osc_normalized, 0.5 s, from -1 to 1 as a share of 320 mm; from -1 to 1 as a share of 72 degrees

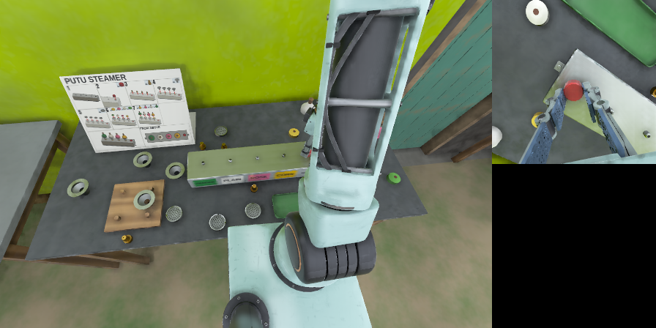R 382 -126 921, 0 1 -100, -78 63 0, 32. Base. Head -4 60. Camera -14 130 1530, 50 -4 -87, -8 -100 0

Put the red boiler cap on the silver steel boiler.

[0.001, 0.000, -0.001, 0.004, 0.003, -0.696, 0.68, 0.000, 0.000, 0.000, 0.000, 0.000]
